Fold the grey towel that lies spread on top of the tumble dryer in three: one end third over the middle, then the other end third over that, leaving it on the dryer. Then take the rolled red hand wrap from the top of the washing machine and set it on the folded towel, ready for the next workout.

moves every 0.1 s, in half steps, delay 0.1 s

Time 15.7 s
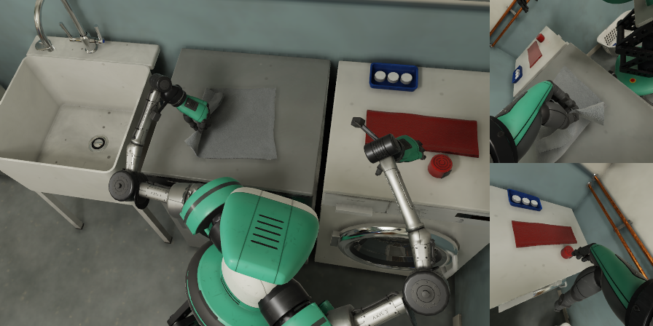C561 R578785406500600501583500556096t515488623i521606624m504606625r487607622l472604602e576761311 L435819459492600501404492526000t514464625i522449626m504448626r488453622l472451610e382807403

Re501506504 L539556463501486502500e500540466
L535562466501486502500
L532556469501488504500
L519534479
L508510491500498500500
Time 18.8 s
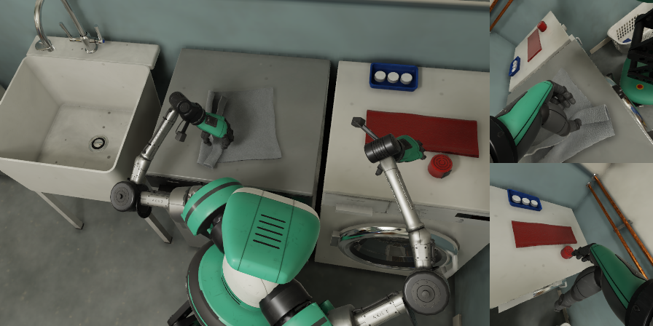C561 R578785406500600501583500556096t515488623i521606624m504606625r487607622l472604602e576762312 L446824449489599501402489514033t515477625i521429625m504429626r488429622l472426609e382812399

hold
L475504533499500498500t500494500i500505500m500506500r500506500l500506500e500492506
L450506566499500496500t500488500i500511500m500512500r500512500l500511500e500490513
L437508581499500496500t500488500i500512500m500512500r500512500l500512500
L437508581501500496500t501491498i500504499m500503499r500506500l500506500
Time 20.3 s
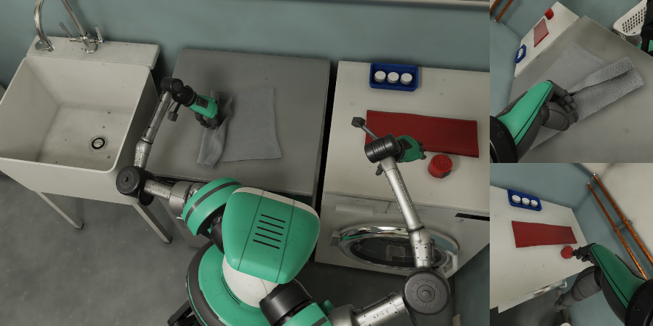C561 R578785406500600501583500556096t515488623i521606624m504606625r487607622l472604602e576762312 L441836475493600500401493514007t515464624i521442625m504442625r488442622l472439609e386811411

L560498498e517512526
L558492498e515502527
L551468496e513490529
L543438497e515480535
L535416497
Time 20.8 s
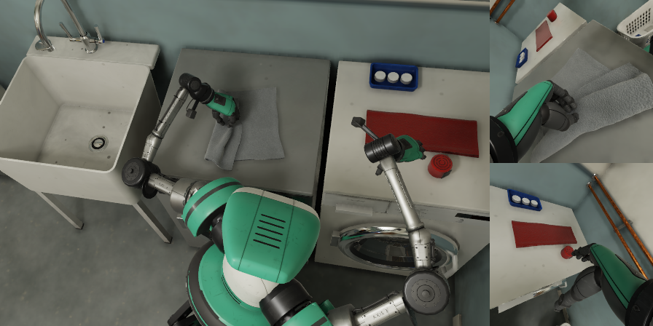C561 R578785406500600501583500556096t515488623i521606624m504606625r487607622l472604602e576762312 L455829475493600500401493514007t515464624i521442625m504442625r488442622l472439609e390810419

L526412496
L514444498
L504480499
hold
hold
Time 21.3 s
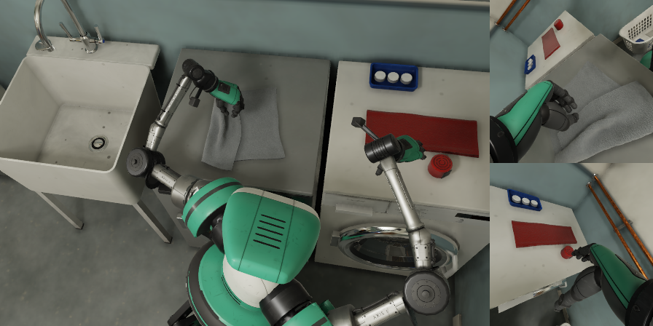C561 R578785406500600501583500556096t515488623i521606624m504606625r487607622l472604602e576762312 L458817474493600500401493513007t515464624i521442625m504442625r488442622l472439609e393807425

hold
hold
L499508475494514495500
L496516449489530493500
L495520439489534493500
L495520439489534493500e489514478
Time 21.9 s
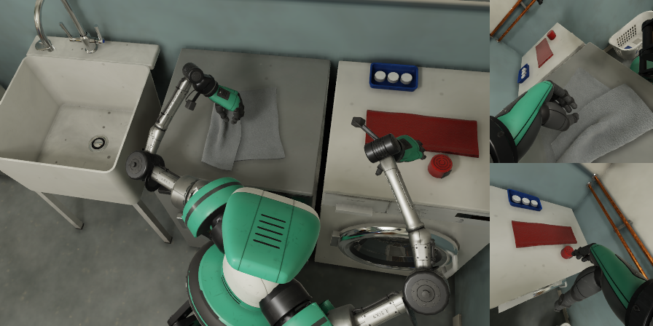C561 R578785406500600501583500556096t515488623i521606624m504606625r487607622l472604602e576762312 L458820466497600496405498530007t515464624i521442625m504442625r488442622l472439609e392810422

L495520439487534492500e489510478
L495520439487536492500
L497518438487536492500
L497520438487534492500
L497520438487534493500
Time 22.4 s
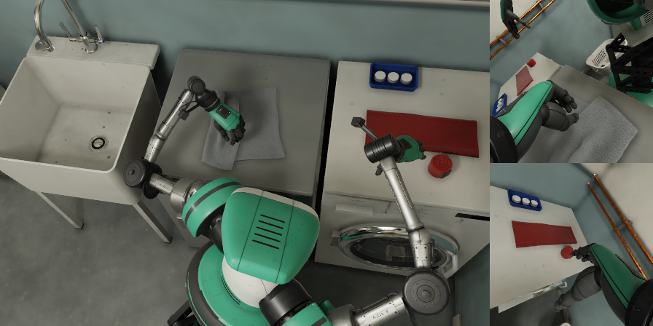C561 R578785406500600501583500556096t515488623i521606624m504606625r487607622l472604602e576762312 L458825449502599485419510558007t515464624i521442625m504442625r488442622l472439609e390814417

L495520439487534493500
L498520446487534493500e494504489
L496526455489530493500
L499538471492518496500
L499548484
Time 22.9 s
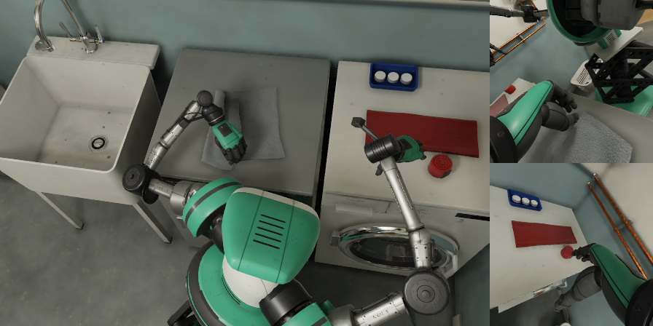C561 R578785406500600501583500556096t515488623i521606624m504606625r487607622l472604602e576762312 L457832436502597476438520576007t515464624i521442625m504442625r488442622l472439609e389816413

L500544492
L501530497
L509516501
L516506503
L523506505
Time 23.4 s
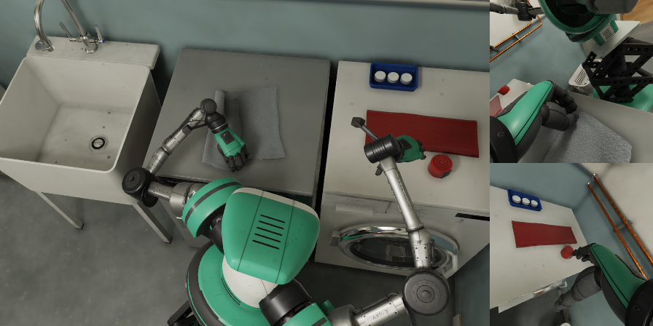C561 R578785406500600501583500556096t515488623i521606624m504606625r487607622l472604602e576762312 L459838435502597475438520576004t517462623i521442625m504442625r488442622l472439609e389817412

L523504505t498504501e505490517
L523504505t497505502e505492515
L523504505t497506502e505492515
L523504505t496507502
L521502506
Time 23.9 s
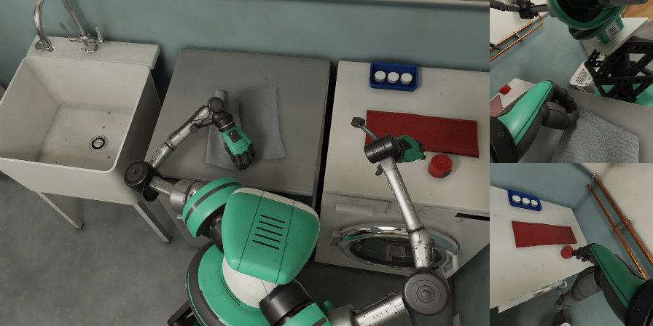C561 R578785406500600501583500556096t515488623i521606624m504606625r487607622l472604602e576762312 L464838436502597475438520576004t517461624i521442625m504442625r488442622l472439609e390815417

L514488504t495507502
L506472505t495507501
L500456508t497505501
L498448515t501498499
L500444521t502496499
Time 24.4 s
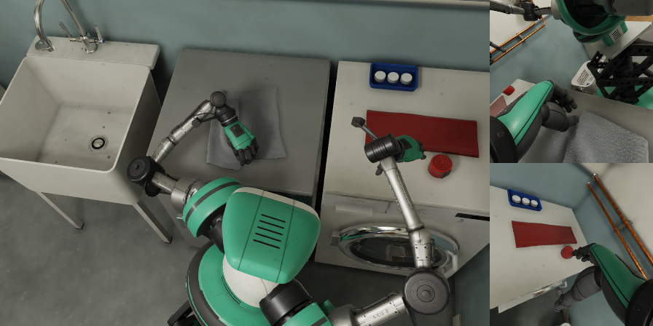C561 R578785406500600501583500556096t515488623i521606624m504606625r487607622l472604602e576762312 L466830438502597475438520576011t513469625i521442625m504442625r488442622l472439609e393814421

L498446521
L500466515
L499488504t501499500
L500498500
hold
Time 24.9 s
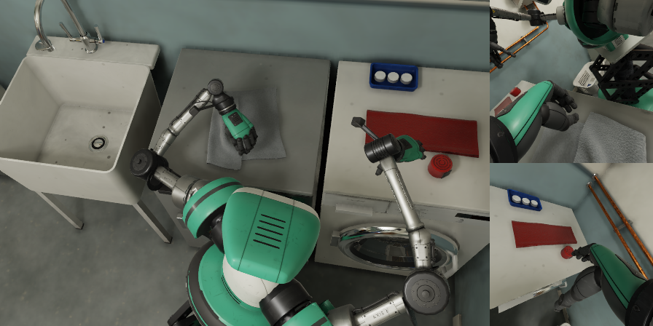C561 R578785406500600501583500556096t515488623i521606624m504606625r487607622l472604602e576762312 L466823441502597475438520576007t515465624i521442625m504442625r488442622l472439609e395812425

L500500506502498499500e498492501
L497498537509492501500e502488508
L497498570518486503500e510484518
L496498587523484505500
L497498589523482505500
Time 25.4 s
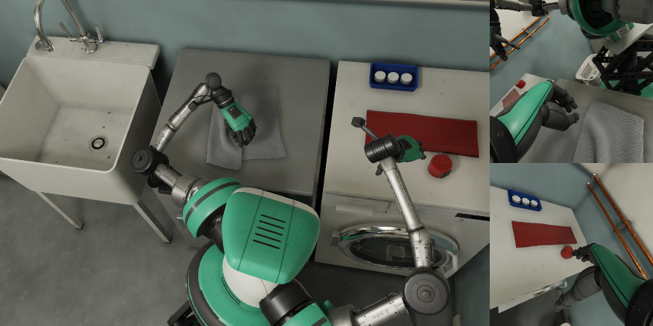C561 R578785406500600501583500556096t515488623i521606624m504606625r487607622l472604602e576762312 L465823454501599486431511572007t515464624i521442625m504442625r488442622l472439609e396809428

L497498589525482505500
L497498589525482505500
L497496589525484505500
L497496589525484507500
L497498589525482507500
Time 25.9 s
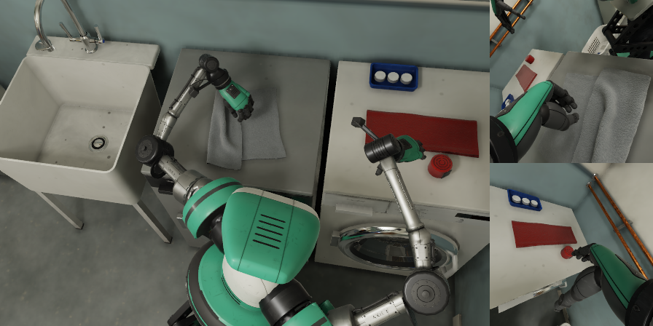C561 R578785406500600501583500556096t515488623i521606624m504606625r487607622l472604602e576762312 L464822479497600506421493561007t515464624i521442625m504442625r488442622l472439609e401804435

L497500589525482505500
L497500589525482505500
L497498583525484505500
L498498553516490503500
L500498519507496502500
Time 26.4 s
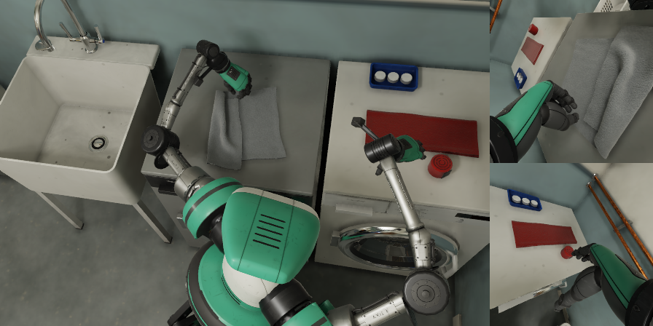C561 R578785406500600501583500556096t515488623i521606624m504606625r487607622l472604602e576762312 L463822501490597524414480546007t515464624i521442625m504442625r488442622l472439609e406799439

hold
hold
L498524501e492502494
L495550504e486504490
L492558507
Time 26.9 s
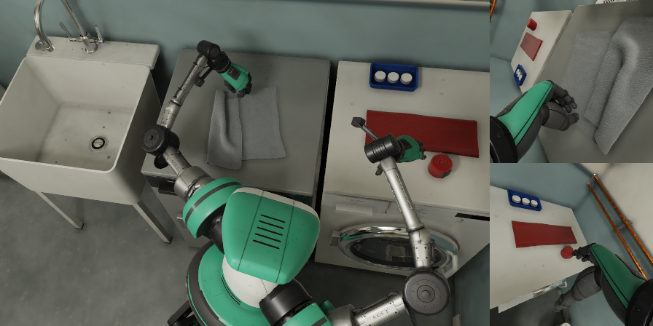C561 R578785406500600501583500556096t515488623i521606624m504606625r487607622l472604602e576762312 L462827502490596525414479546007t515464624i521442625m504442625r488442622l472439609e405799438

L487550506
L479530507
L469512508
L463502510
L463500510
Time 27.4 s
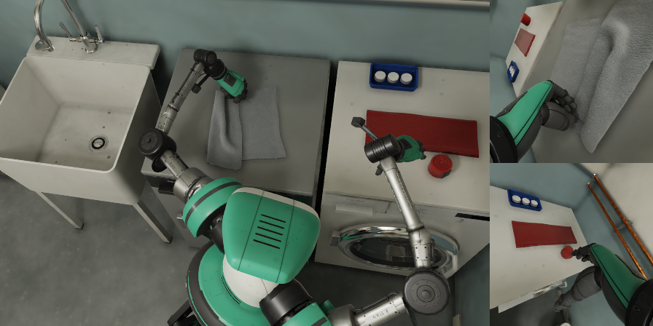C561 R578785406500600501583500556096t515488623i521606624m504606625r487607622l472604602e576762312 L456835504490596525414479546007t515464624i521442625m504442625r488442622l472439609e403802436

L463500510
L463500510
L463500510
L463500510
L463500508
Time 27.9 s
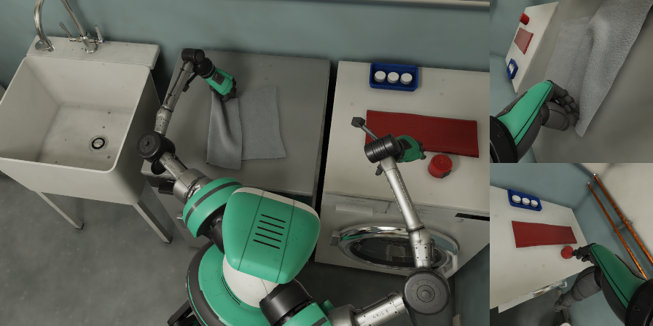C561 R578785406500600501583500556096t515488623i521606624m504606625r487607622l472604602e576762312 L446835506490596525414479546007t515464624i521442625m504442625r488442622l472439609e401803435

L463498510
L467486508
L474470504
L488452502
L504438501
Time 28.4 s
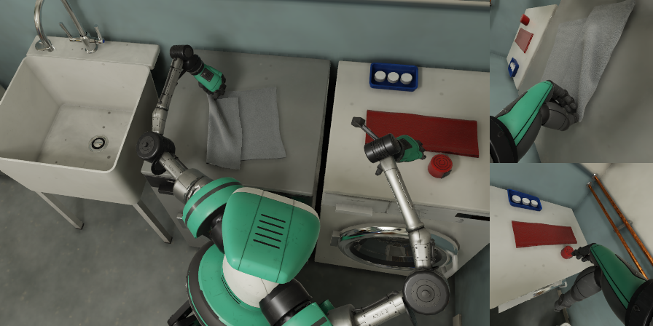C561 R578785406500600501583500556096t515488623i521606624m504606625r487607622l472604602e576762312 L439829508490596525413479546007t515464624i521442625m504442625r488442622l472439609e402802436

L523430501
L535432499
L525458500
L508484500
L500498500
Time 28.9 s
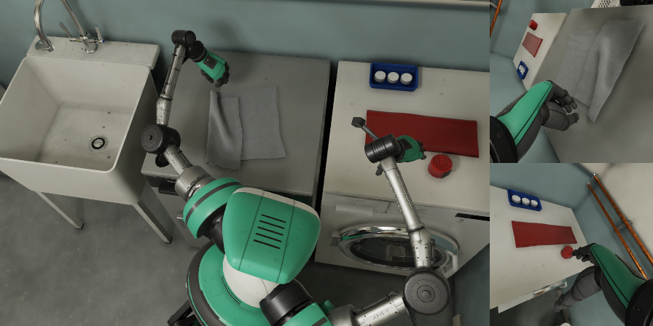C561 R578785406500600501583500556096t515488623i521606624m504606625r487607622l472604602e576762312 L444816508490596525414479546007t515464624i521442625m504442625r488442622l472439609e406798440

hold
hold
hold
R465510515506486498500
R429520533514472498500
R414526540516466497500
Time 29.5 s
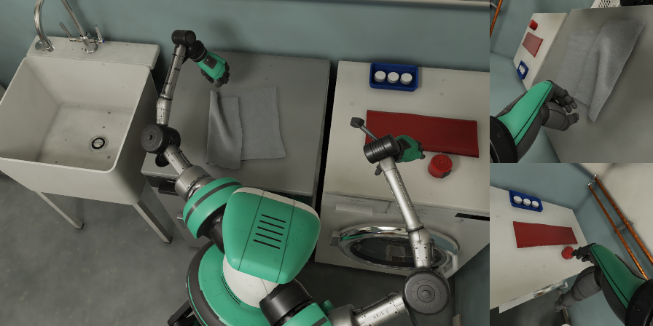C561 R573787409501600504579497561096t515488623i521606624m504606625r487607622l472604602e576764312 L444816508490596525414479546007t515464624i521442625m504442625r488442622l472439609e406798440

R416526539516466497500
R416526539516466497500
R416526539516466497500
R416526539518466496500
R418524538518466496500
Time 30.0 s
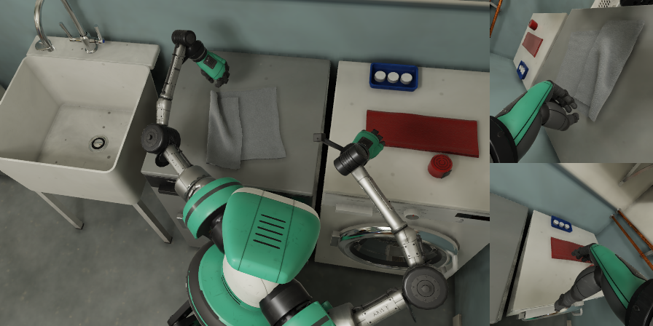C561 R550793420501598518556484582096t515488623i521606624m504606625r487607622l472604602e577769317 L444816508490596525414479546007t515464624i521442625m504442625r488442622l472439609e406798440

R418524538516466499500
R418526538516466499500
R416528541516466497500
R418526540518466496500
R418526540518466496500
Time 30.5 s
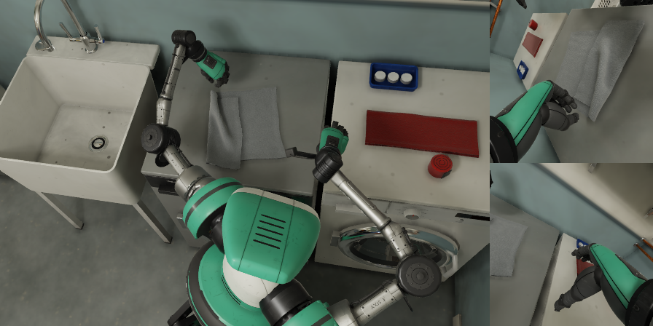C561 R528800431496595532527470592096t515488623i521606624m504606625r487607622l472604602e575775326 L444816508490596525414479546007t515464624i521442625m504442625r488442622l472439609e406798440

R418526538516466497500
R418526540516466497500
R418526540518466498500 L501500497499498498500
R420526540518466498500 L518508490490490495500
R420526540516466497500 L533516483482480491500
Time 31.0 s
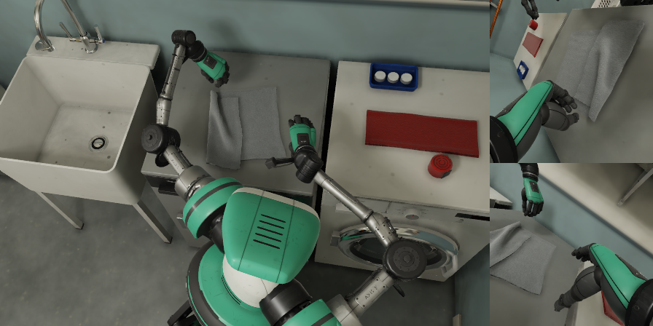C561 R505807442486589544496456590096t515488623i521606624m504606625r487607622l472604602e569783337 L445816508490597524413480545007t515464624i521442625m504442625r488442622l472439609e406798440

R421526542516468497500 L540518479479476488500e489502493
R421526544518468496500 L540520479479474486500
R421526542518466496500 L536522480479476488500
R427528540516468497500 L529526485480478490500
R439534534515474500500 L522538489487486492500
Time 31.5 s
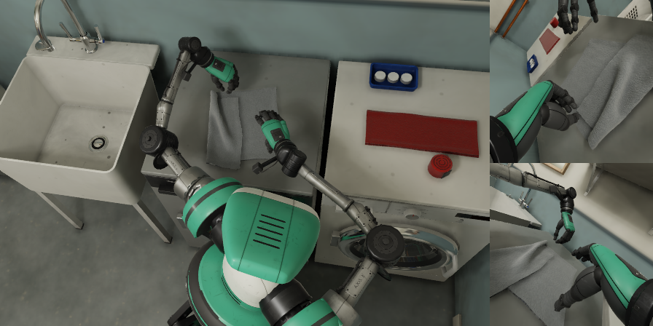C561 R483814454474583550468444577096t515488623i521606624m504606625r487607622l472604602e558788348 L455822502497600504404497526007t515464624i521442625m504442625r488442622l472439609e404800438

R453544525512480498500 L514550491
R473556515e480554515 L507552496
R492562507502496499500e489568506 L501548497
R501554502e496558499 L500538500
R502538499e497544497 L500526500
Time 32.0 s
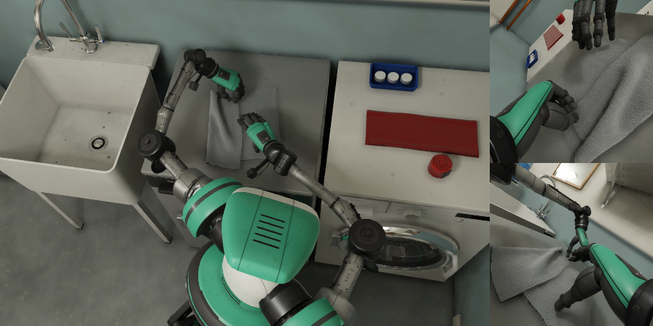C561 R474828458469580551458440568096t515488623i521606624m504606625r487607622l472604602e553800352 L457835500500600500403500522007t515464624i521442625m504442625r488442622l472439609e402802435

R500522500e499528496 L499514498
Re497522499
R502520506t503496499
Rt504495499
Rt504494498
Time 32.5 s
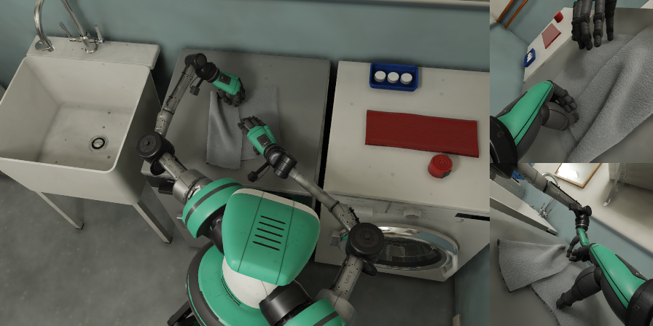C561 R474829457470581550458441569096t512492624i521606624m504606625r487607622l472604602e553800352 L458837500500600500403500522007t515464624i521442625m504442625r488442622l472439609e401803435

Rt505493498
Rt505492498 L502502506
Rt505491497
Rt506490497 L500502506
Rt506490497 L499502504
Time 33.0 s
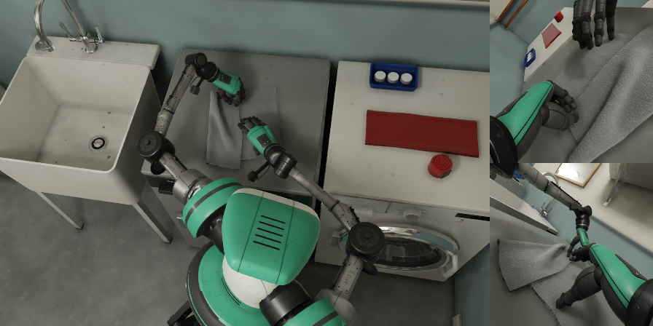C561 R474829457470581550457441569096t513491624i521606624m504606625r487607622l472604602e553800352 L458837500500600500403500522007t515464624i521442625m504442625r488442622l472439609e402803435

Rt506489497
hold
R502516506t507488496
R502512506 L501504502
Rt507487496 L500504508
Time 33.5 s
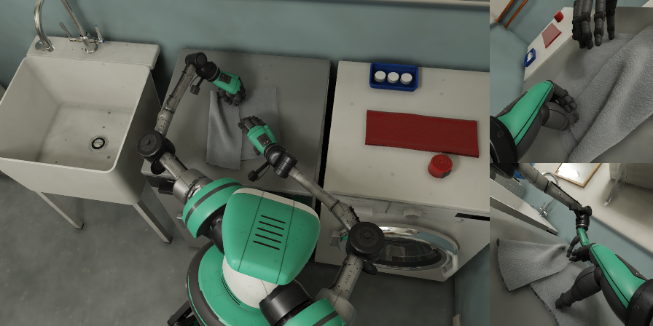C561 R474829458470581550457441569096t514490624i521606624m504606625r487607622l472604602e552800352 L458838501500600500403500522007t515464624i521442625m504442625r488442622l472439609e402803435

Rt507487495 L499504517
R501512502 L501502523i501500500
L500502527
Rt506488495 L501502529
L501502529
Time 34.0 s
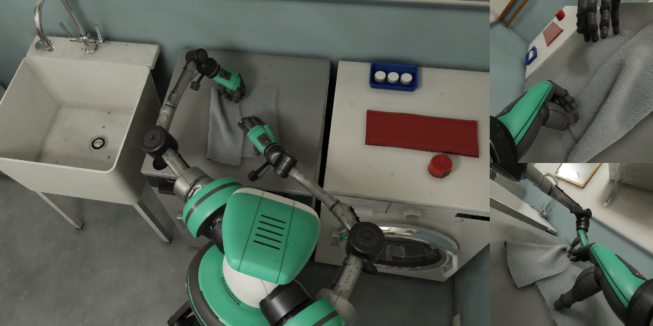C561 R474829458470581551457441568096t516489623i521606624m504606625r487607622l472604602e552800352 L458838506500600500403500522007t515464624i522442625m504442625r488442622l472439609e406800439

L501502523
Rt505488495 Lt499501500
hold
Rt505488495
Li499500501m501499501
Rt505487495 L500502506
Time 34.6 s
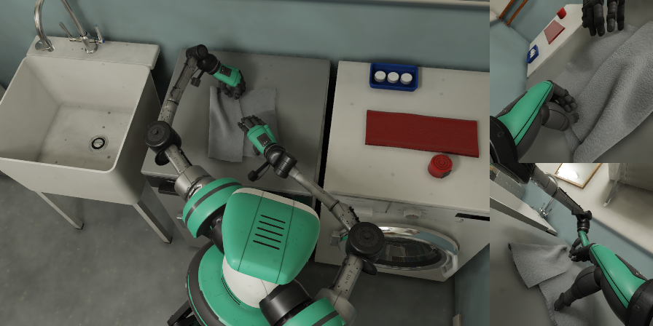C561 R474829458469580551457441568096t516488623i521606624m504606625r487607622l472604602e552801352 L458838509500600500403500522007t515464624i521442625m504442625r488442622l472439609e408798441

L498502513
L498502520
L496502522m499500500
L496502522
L498502521i500501499
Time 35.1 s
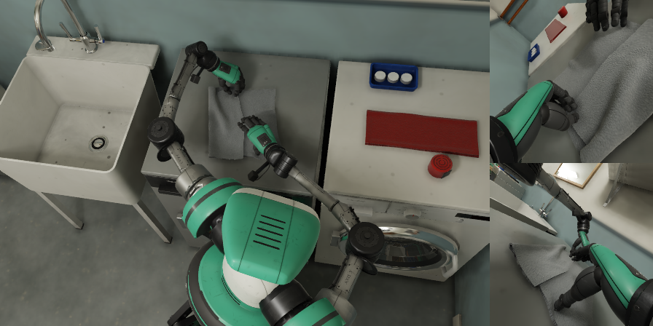C561 R474829458469580551457441568096t516488623i521606624m504606625r487607622l472604602e552800352 L457838513500600500403500522007t515464624i521442626m504442626r488442622l472439609e412795444

L498502515
L500502508m500500499
Lt499502501
Rt504488495 L501502502
hold
R502494499 Lt499508500i500493500m500493500r500494500l501494500
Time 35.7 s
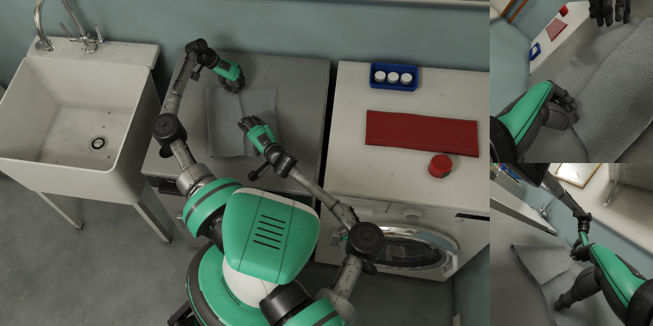C561 R474829458469580551457441568096t515488623i521606624m504606625r487607622l472604602e552800352 L457838515500600500403500522007t515465625i521443625m504442625r488442622l472439609e414794445

R503460495 Lt499515500i501486500m500486501r500491499l500489500
R510430486501504504500 Lt499521499i501480499m500480500r500486500l499486500
R521420474499506503500t498504502 Lt500520499i500481499m500483500l500490500
R540432462494512502500t496510504 L499490498t500515499i500486499m500493500
R562450449490522503500t496510504e553462454 L499468498i500500501m500502500l501499500
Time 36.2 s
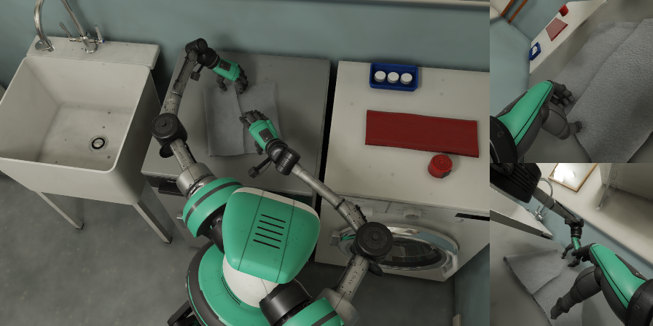C561 R478814453471581551462441572096t517482621i521606624m504606625r487607622l472604602e559793348 L457837515500600500403500522052t514487624i521419624m504421625r488427622l472424609e414794445

R576466441487528504500e558458444 L506452498500498500500t501500500i500506501m500505500r500499500
R580472435486528502500 L516448497500496500500t501493501i500507501m500504500
R582476434484528503500 L533460498500492500500t500491501
R585476436484530503500 L554478498500486500500
R585476436484530501500 L568492495500482500500i500501500
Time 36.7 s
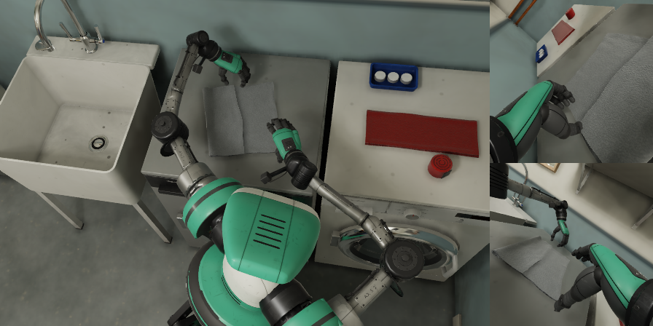C561 R500806436481586548485450585096t515488623i521606624m504606625r487607622l472604602e573785331 L464827515500600500401500516041t515481624i521426625m504426625r488426622l473424609e415793445

R583476436484528501500e536482434 L572496494500482500500
R583478436484528503500e531488433 L572496494500482500500t500499500
R584480434484528503500 L572498496500482500500
R581480430484530503500 L572498496500482500500
R578482429484530501500 L572498494499482498500
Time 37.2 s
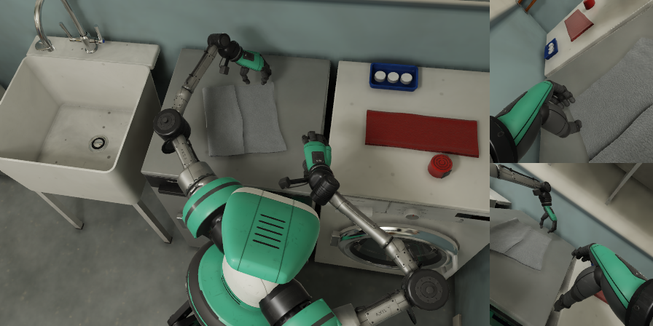C561 R523800418490591540510461592096t515488623i521606624m504606625r487607622l472604602e582781313 L483826514499600500400499499039t515480624i521426625m504426625r488426622l473424609e418790447

R576482430484528501500 L555498495501486497500
R574484428486526502500 L527500498
R571486425486526502500
R570488423486526502500
R568488422486526502500
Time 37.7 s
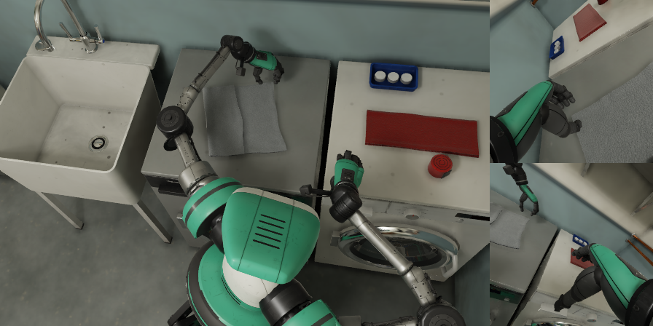C561 R543796398497595531534472590096t515488623i521606624m504606625r487607622l472604602e585778293 L491826514500600500400500493039t515480624i521426625m504426625r488426622l473424609e419789448

R568490422484526503500
R568490422484526503500
R567490420486526502500
R567490420486526502500
R567490420484526503500e484498436
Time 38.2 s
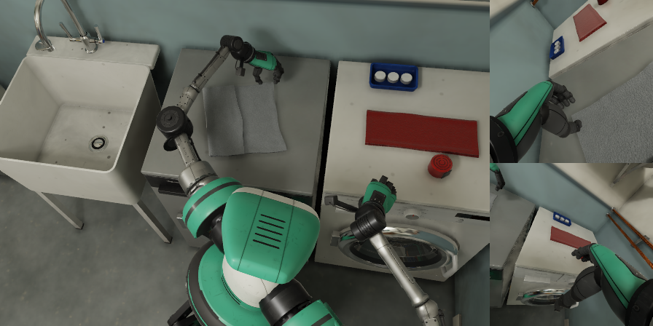C561 R561794377500598520555483582096t515488623i521606624m504606625r487607622l472604602e583778273 L490826514500600500400500493039t515480624i521426625m504426625r488426622l473424609e419789448

R568490422484526503500e483498438
R568490422486526502500e480502443
R568490422486526502500e479506446
R568490422486526502500
R568492422486526502500
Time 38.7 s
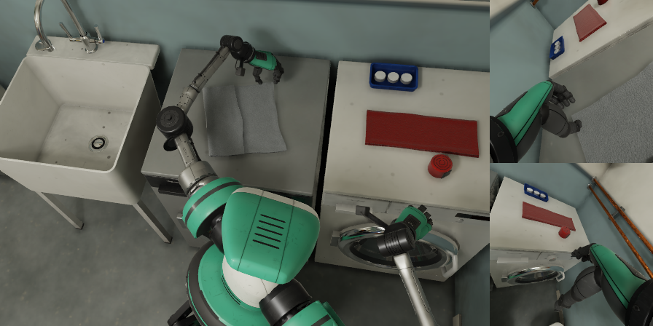C561 R580792355501600507574494567096t515488623i521606624m504606625r487607622l472604602e577779258 L490826514500600500400500493039t515480624i521426625m504426625r488426622l473424609e419790448

R568490422486526502500e477500461 L500498500
R552492440488520502500
R524496469494510500500
hold
hold
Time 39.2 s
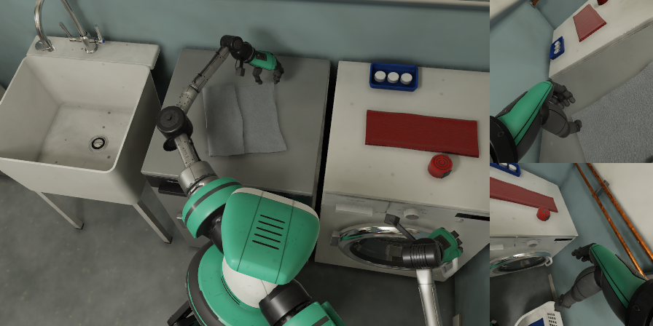C561 R590790343500600500583500556096t515488623i521606624m504606625r487607622l472604602e574780252 L490826514500600500400500493039t515480624i521426625m504426625r488426622l473424609e419789448

R501498502500500500500
hold
hold
L499498496
L499498496
